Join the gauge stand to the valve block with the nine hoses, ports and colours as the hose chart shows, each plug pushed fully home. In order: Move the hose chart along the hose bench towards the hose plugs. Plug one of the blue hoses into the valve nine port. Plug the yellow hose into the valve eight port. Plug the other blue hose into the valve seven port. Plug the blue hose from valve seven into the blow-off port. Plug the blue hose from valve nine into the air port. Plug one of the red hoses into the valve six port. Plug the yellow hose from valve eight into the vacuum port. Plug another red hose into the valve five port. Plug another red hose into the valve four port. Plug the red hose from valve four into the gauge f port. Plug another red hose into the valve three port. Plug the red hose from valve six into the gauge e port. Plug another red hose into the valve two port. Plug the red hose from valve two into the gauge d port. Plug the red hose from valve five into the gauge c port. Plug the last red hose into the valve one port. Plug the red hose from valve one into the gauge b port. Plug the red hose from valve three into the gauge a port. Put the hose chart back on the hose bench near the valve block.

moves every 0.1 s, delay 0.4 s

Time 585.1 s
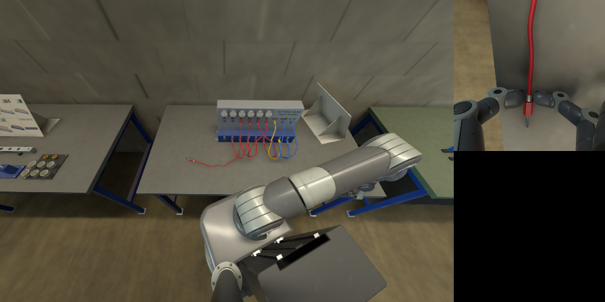C556 R685723332501600505504495600009t500482657i530622660m500515660r470625657e612589307 E476556

R500499501t500502499i500501499m500495497r500496504
R500495500r500495504
R500490500i500501499m500497499
R499487500t500503499r500499501
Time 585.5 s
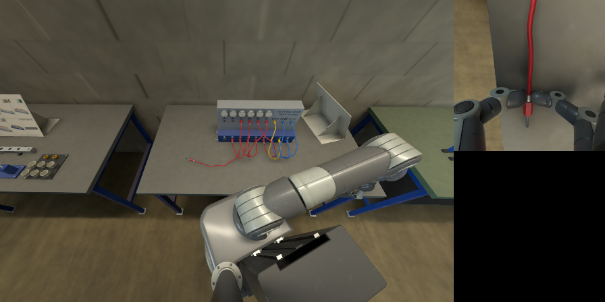C556 R685723332501600505504495600005t500484657i530621660m500512660r470625657e612589307 E476556

R499486500i500501499m500497499r500497502
R500486500t500504498m500495498r500496503
R500489500t500504498m500494498r500497502
R500493500t500505498i500502498m500493497r500498502
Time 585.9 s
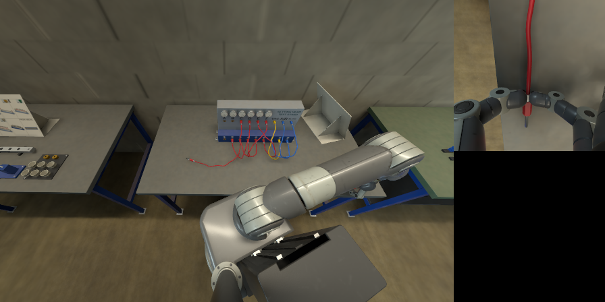C556 R685720332501600505504495600002t500485657i530619662m500510659r470619661e611588307 E476556

R500496500i500502498r500498502
Rt500506497i500502498m500491496r500497502
Rt500507496m500490495r500499500
Rr500499500
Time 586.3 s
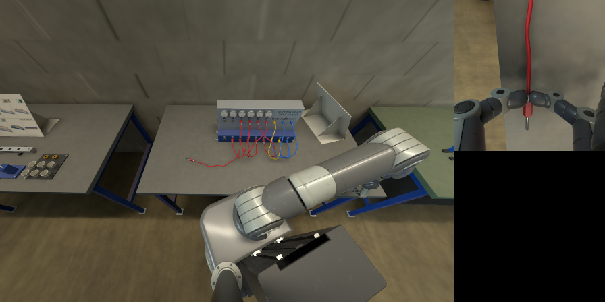C556 R684715332501600505504495600001t500485657i530617664m500510659r470617664e610584307 E476556

Rt500508496i500504497m500489494r500499501
Rt500508495i500504497m500488493r500498502
R501496502500499500500
R502488506500496501500t500509494i500501499m500486492r500497502
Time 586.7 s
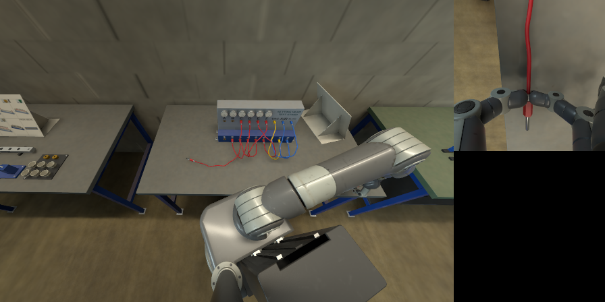C556 R684714332501600505504495600001t500486658i530614666m500510660r470614665e610583307 E476556

R503478512500492501500
R503468516499490502500t500510494m500485491
R500458520499489502500t500511494i500498501m500484491r500499501
R498449523499489502500t500511493i500497502m500483490r500498501
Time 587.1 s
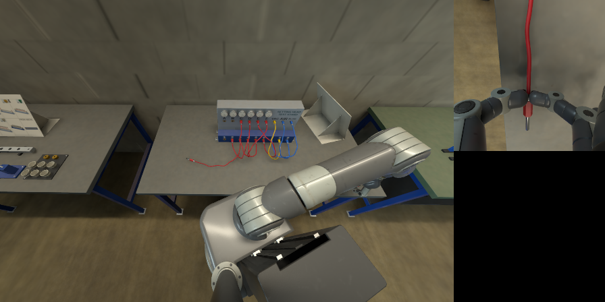C556 R685713332500600505502495600000t500486658i530617664m500510660r470613667e610583307 E476556

R494444524499489503500t500512493i500496503
R490443525499490504500i500495503m500481488
R486444525498490504500
R481445524498491503500t500513492i500497502m500479486r500499501
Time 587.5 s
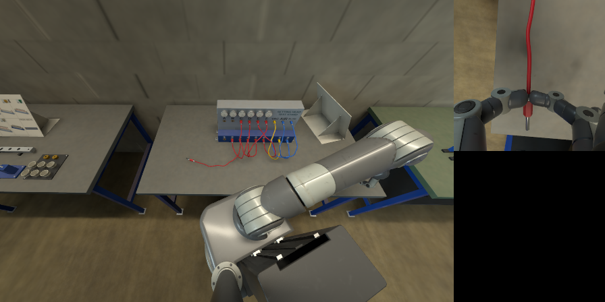C556 R685697340497600504487495599000t500486658i530615665m500510660r470611668e607579308 E476556

R476447524498492503500i500497502r500498501
R471449523498493503500
R466452522498493503500t500514491i500496502m500477485r500498501
R460455521498494503500
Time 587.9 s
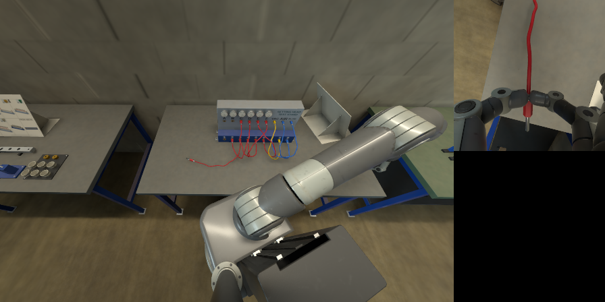C556 R680672351493600502471496596000t500486658i530609668m500510660r470608669e601570312 E476556

R455460520498495503500t500515490i500497501m500476483r500498501
R450465518499496502500
R447470516499496502500t500517489i500499501m500475482r500498501
R443474514498497502500
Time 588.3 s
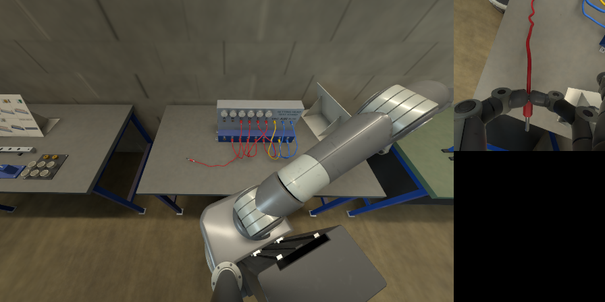C556 R667650361490599498461498592000t500486658i530606670m500510661r470606670e592559315 E476556

R441478513498498502500i500498501m500473481r500498501
R440482512499498501500t500518488m500472480r500497502
R439485510
R438486509499499501500t500519487i500498501m500471478
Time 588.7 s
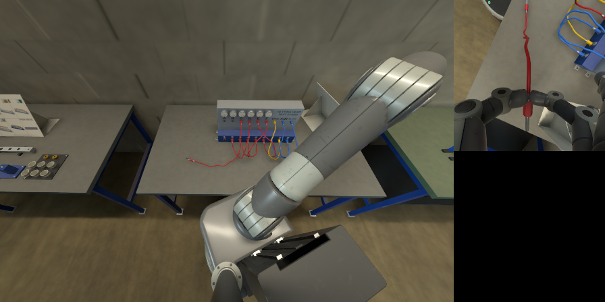C556 R645636368488599496455498589000t500487658i530604671m500510661r470604671e577545315 E476556

R438488508
R438490507499499501500t500520486m500470477r500498501
R438491506i500498501m500469476
R437491505500499501500
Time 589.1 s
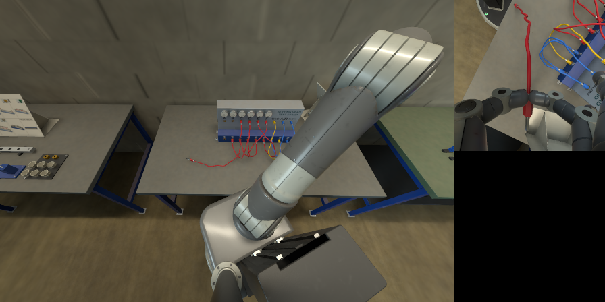C556 R618628373488599495453499588000t500487659i530602672m500509661r470602673e561533311 E476556

R437491504t500521485i500498501m500468475r500498501
R438492504499499500500i500498501m500467474r500497501
R438492503t500522484i500497502m500467473
R437492503m500466472r500498501
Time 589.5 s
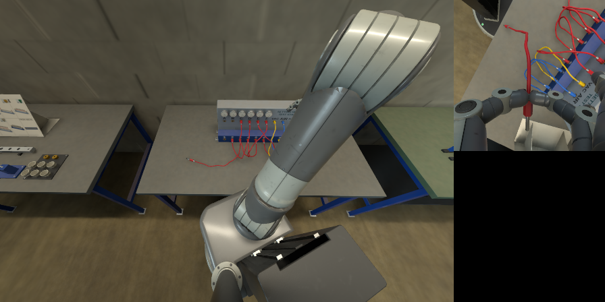C556 R591624376489599494451499587000t500487659i530600673m500510661r470600674e546526304 E476556

R438491501500499500500
R439490500t500523483i500498501m500465471r500498501
R438490500500498501500
R439489499500498501500
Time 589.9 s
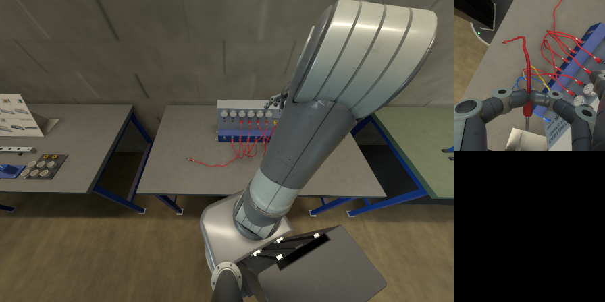C556 R563620378490599494450500587000t500487659i530598675m500510662r470597675e534522296 E476556

R439488498499498500500
R438488498500498500500
R438488498500497500500
R439489497500497500500
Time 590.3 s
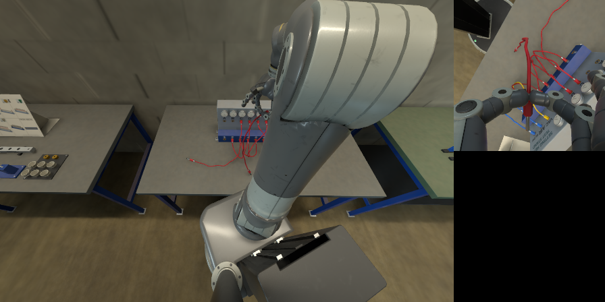C556 R535616378490599494449500586000t500487659i530596676m500510662r470596676e527520289 E476556

R439490497500496500500
R438492496499495500500
R438498496499493501500
R439506497500490501500
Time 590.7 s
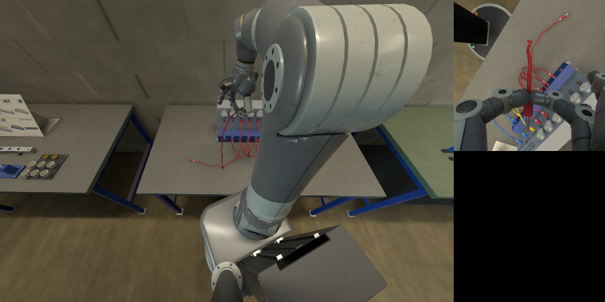C556 R508610377492599493445501584000t500487659i530596676m500510662r470596676e523520286 E476556

R451522500500486501500
R471541504499483501500e502507535
R493554508498483501500
R511558510498485502500
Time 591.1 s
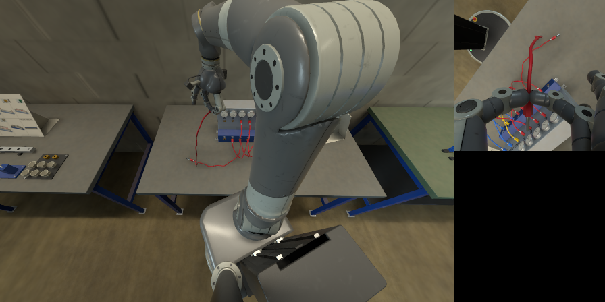C556 R481608375494599492438503578000t500487659i530596676m500510662r470596676e521520290 E476556

R520558509499486502500
R524558510500487501500
R526558512500488501500
R528557513500489501500
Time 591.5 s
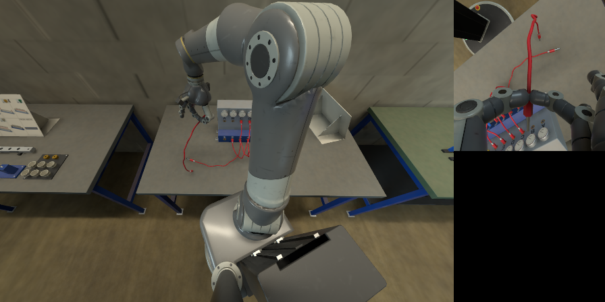C556 R470627377496599488421505561000t500487659i530596676m500510662r470596676e521523304 E476556

R527556512500489500500
R526556512500489500500
R525557513500489500500
R524558514501489500500
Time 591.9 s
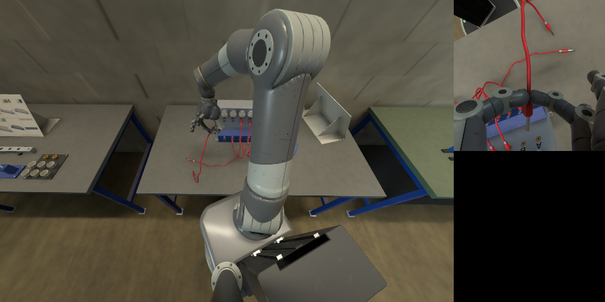C556 R480653382497599485411504544000t500487659i530596676m500510662r470596676e524529319 E476556

R521558515502489499500e507532536
R518558517503490499500
R512555517503490499500
R506549517503491499500
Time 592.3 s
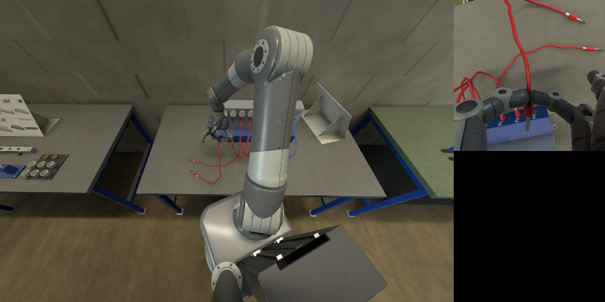C556 R491678387500599483404505529000t500487659i530596676m500510662r470596676e528539336 E476556

R501540514503493499500
R498530511504495500500
R497520508503496500500
R498511505
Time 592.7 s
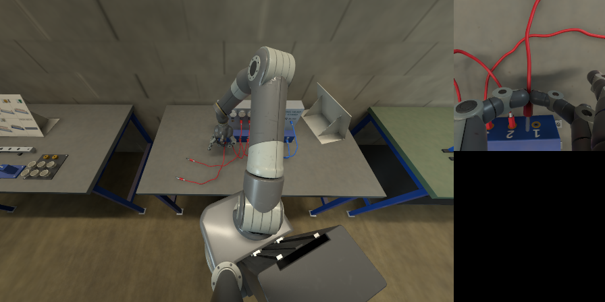C556 R496702394503599486401505514000t500487659i530596676m500510662r470596676e529555351 E476556

R499505504502499500500
hold
hold
hold
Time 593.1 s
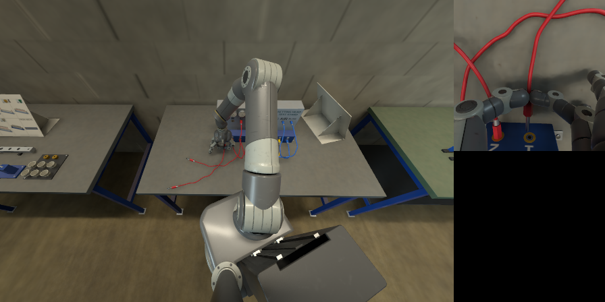C556 R495714399505599489400506507000t500487659i530596676m500510662r470596676e526565359 E476556

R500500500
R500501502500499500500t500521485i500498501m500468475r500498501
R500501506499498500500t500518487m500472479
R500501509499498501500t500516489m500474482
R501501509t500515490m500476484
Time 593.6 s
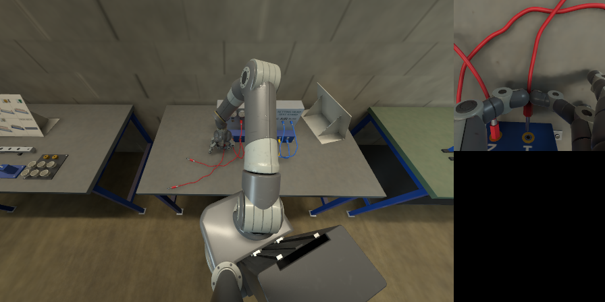C556 R495715400505599490400505506000t500487659i530596676m500510662r470596676e525566360 E476556

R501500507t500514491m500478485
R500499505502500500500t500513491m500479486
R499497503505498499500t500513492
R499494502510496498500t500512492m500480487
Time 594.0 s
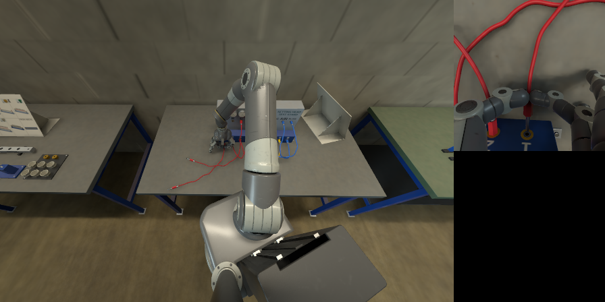C556 R495716402504599490400505504000t500487659i530594677m500510662r470594676e526567361 E476556

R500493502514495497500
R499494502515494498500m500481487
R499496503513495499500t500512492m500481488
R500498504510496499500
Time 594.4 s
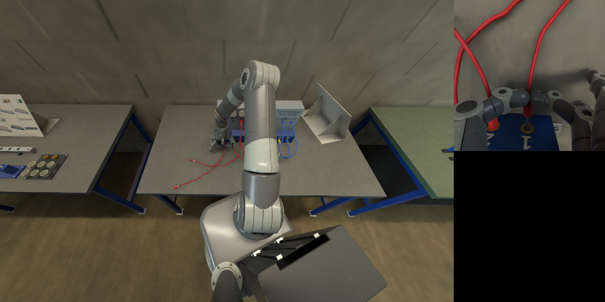C556 R495715404505600495400505502000t500487659i530594677m500509662r470594676e525567360 E476556

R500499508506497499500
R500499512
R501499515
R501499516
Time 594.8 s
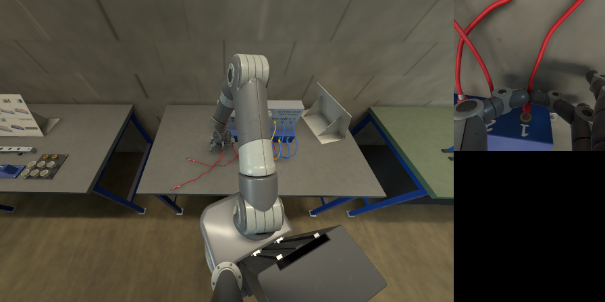C556 R495713406507599515400508496000t500487660i530594677m500510662r470594676e515559355 E476556

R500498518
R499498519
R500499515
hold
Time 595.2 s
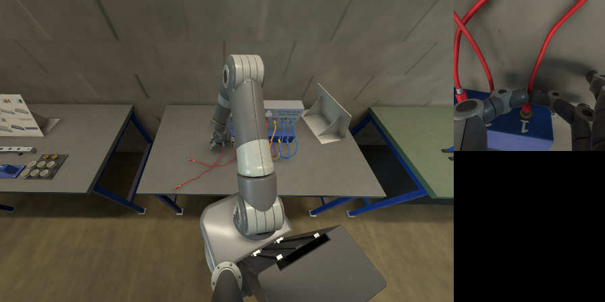C556 R496714408508598517401509495000t500487660i530594677m500510662r470594676e511559354 E476556

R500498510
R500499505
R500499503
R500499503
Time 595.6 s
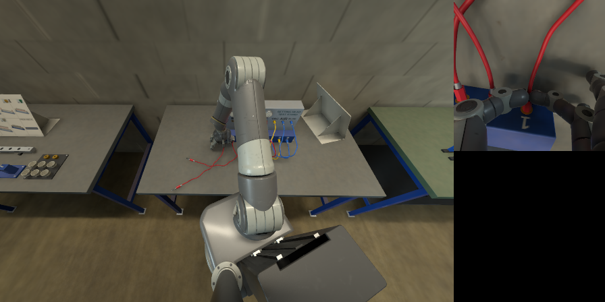C556 R496714412508598517401509495000t500487660i530594677m500510662r470594676e513561357 E476556

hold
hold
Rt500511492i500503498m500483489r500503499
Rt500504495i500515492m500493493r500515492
